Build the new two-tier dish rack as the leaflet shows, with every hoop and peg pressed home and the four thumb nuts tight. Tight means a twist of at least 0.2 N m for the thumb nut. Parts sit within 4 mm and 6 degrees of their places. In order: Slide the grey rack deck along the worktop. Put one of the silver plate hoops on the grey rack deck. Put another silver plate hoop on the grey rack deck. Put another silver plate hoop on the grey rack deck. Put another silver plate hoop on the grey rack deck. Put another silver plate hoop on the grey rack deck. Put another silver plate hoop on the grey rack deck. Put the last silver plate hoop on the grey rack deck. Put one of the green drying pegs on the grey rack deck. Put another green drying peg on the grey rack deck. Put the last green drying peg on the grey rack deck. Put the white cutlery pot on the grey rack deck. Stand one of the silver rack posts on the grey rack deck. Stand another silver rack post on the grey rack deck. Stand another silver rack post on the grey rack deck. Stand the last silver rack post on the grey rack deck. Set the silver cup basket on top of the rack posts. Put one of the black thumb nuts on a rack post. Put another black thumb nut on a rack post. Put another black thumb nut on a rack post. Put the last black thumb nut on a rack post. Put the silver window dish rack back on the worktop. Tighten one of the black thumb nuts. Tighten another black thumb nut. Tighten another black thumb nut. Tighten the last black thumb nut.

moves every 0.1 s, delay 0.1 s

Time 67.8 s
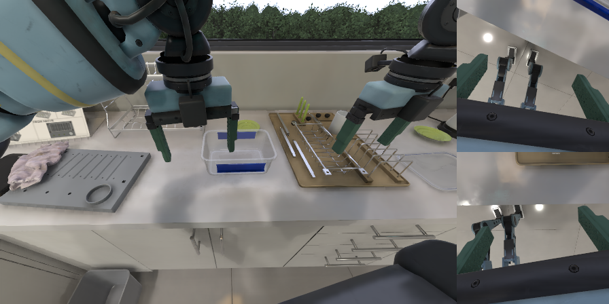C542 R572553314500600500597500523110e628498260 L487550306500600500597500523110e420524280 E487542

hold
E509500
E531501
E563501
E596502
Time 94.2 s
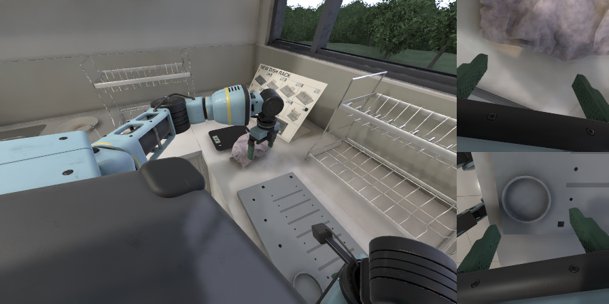C543 R552607255500600501584499554089e610553208 L535608367501600500578500562110e459558352 E549543

R536465467499521500500e515477447 L488472483
R538467465499522500500e511478440 L486476484
R539470463499524500500e506483435 L488483487
R541472463500524500500e499487435 L494491492
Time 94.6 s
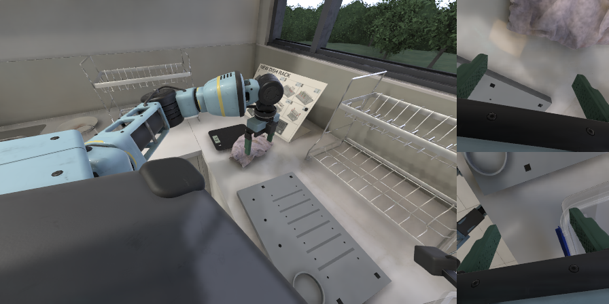C543 R568591240500600501597500524089e617543184 L530596361501600500578499562110e454553353 E549543

R541474463499524500500e495490435 L498498497
R542474462499525500500
R542474462499525500500
R541475462499524500500
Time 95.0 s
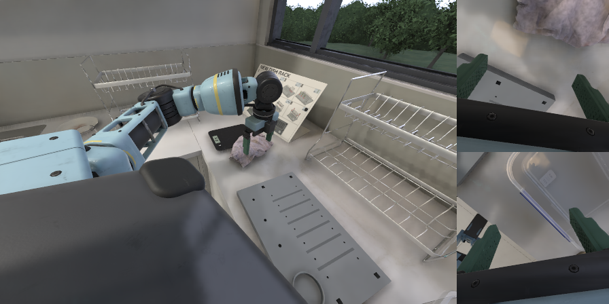C543 R586580223500600501599500486089e614538155 L528595360500600500578500562110e452552353 E549543

R541475463499524500500
R540475465499523500500
R537477467499522500500
R530481473500517499500
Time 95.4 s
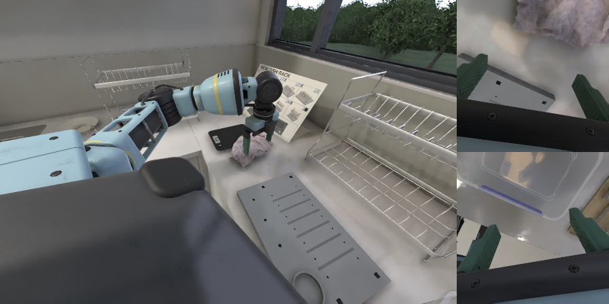C543 R604568207499600500588501452089e607538135 L528595360500600500578500562110e452552354 E549543

R522487481500512499500
R512493491499506500500
hold
hold
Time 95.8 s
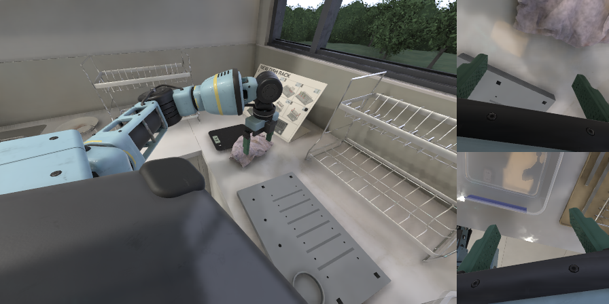C543 R611564200499600500580501439089e603539129 L528595360500600500578500562110e452552354 E549543

hold
hold
B499497497
B497493490
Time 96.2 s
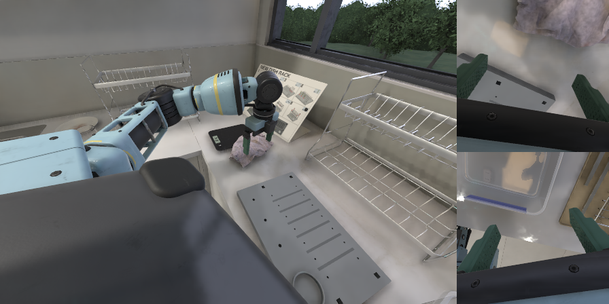C543 R611564200500600500580500440089e603539130 L528595360500600500578500562110e452552354 E549543

B495488482
B493482474
B492478468
B490474462
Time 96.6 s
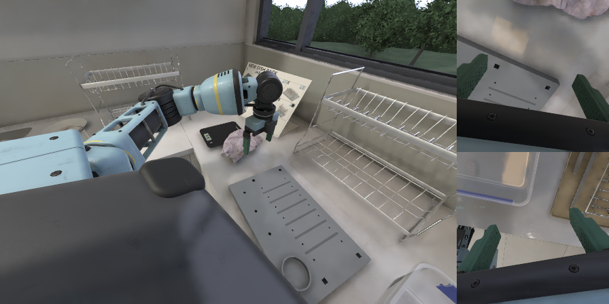C543 R611564200500600500580500440089e604539132 L528595359500600500578500562110e450552354 E549543

B488471457
B487468454
B487466451
R500500499 B486465449
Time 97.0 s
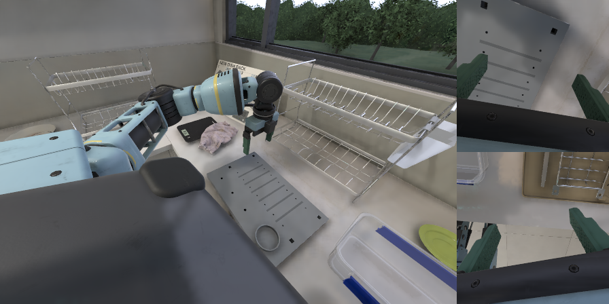C543 R611564200500600500580500440089e604539134 L528595360500600500578500562110e449552355 E549543

B486466449
B486466450
B487467452
B488470455
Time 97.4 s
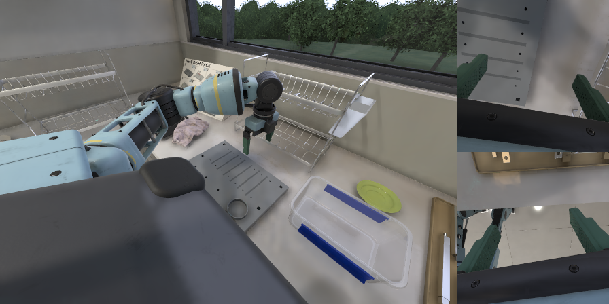C543 R611564200500600500580500440089e604539134 L528595360500600500578500562110e449552355 E549543

B489473460
B490476465
B492480471
B495485478
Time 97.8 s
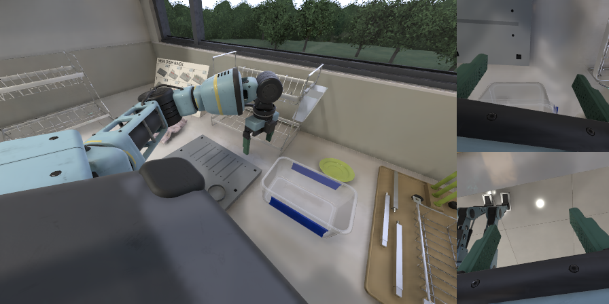C543 R611564200500600500580500440089e604539132 L528594360500600500578500562110e450552355 E549543

L500501501 B497490485
hold
B500497496
B501494492
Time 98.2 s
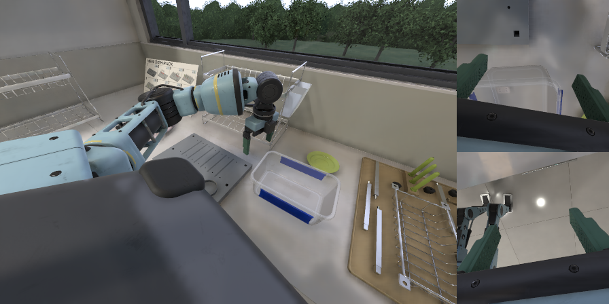C543 R611564200500600500580500440089e603539130 L528595360500600500578500562110e452552354 E549543

B502489485
B503484478
B503479472
B504475466
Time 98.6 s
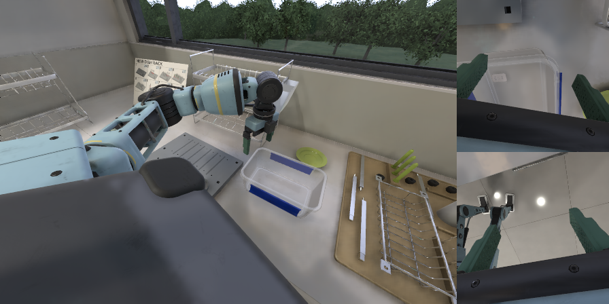C543 R611564200500600500580500440089e603539131 L529595359500600500579500562110e450552354 E549543

B504471461
B505468457
B505466454
B505465451
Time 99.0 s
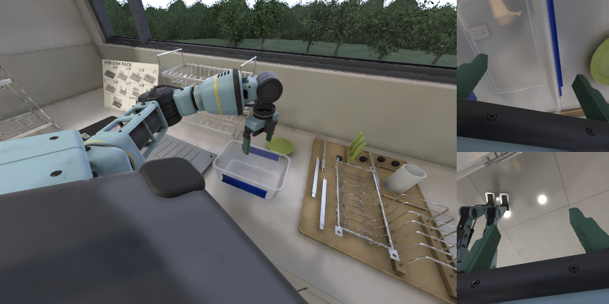C543 R611564200500600500580500440089e603539133 L528595360500600500578500562110e448552354 E549543

B505465450
B505464450
B505465452
B505466454
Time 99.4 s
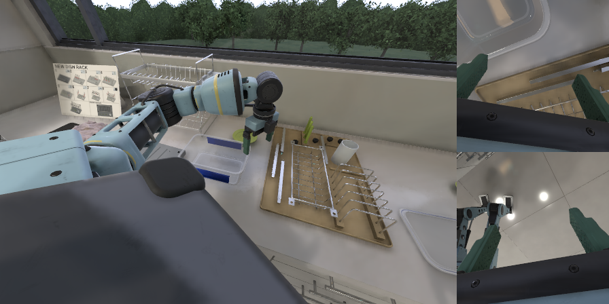C543 R611564200500600500580500440089e603539133 L528595360500600500578500562110e448552354 E549543

B505469457
B505472460
B504475465
B503479471
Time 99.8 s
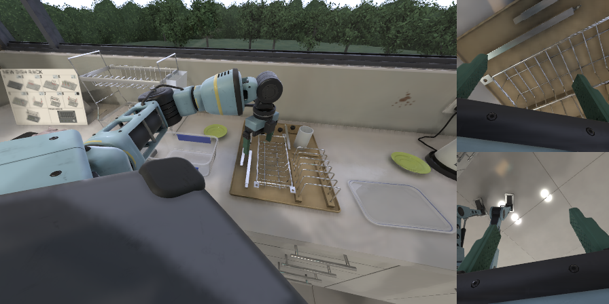C543 R611564200500600500580500440089e603539129 L528595360500600500578500562110e452552354 E549543

B503483477
B502488484
B501493491
hold
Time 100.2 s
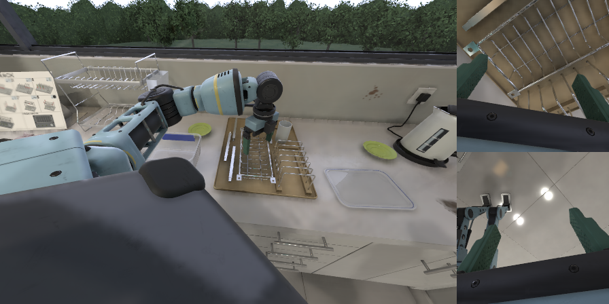C543 R611564200500600500580500440089e603539130 L528595360500600500578500562110e451552354 E549543

hold
hold
hold
hold
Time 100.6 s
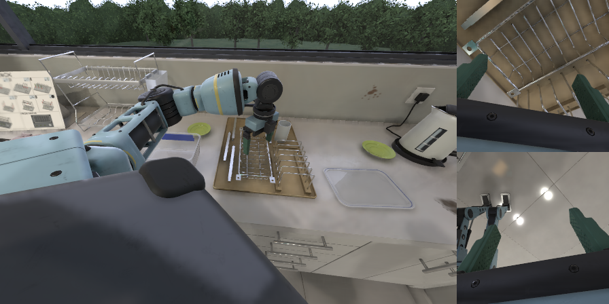C543 R611564200500600500580500440089e603539129 L528595360500600500578500562110e453552353 E549543

hold
hold
L502500498501505500460
L504500495502511500460
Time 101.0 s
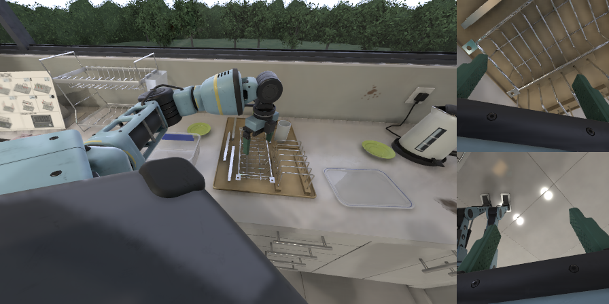C543 R611564200500600500580500440089e603539129 L529595359500600500579500561110e452552354 E549543

L507500492503517501460
L508500489504521501460
L509500488505524502460
L509500488505525502460
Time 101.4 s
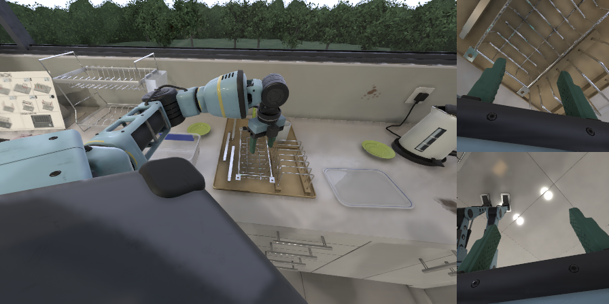C543 R611564200500600500580500440089e603539129 L532595355500600505593498537060e455552353 E549543

L509500488504525502467
L508501488504523502500
L508501489504521502500e510497499
L508500491504519503500e510496499
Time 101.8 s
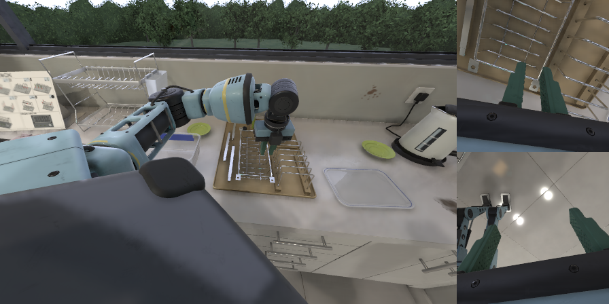C543 R611564200500600500580500440089e603539129 L535595350500599512600500500020e459552353 E549543

L509499490504520503500e511496499
L509500488504522503500e511497499
L509500488504524504500
L510500488504525505500
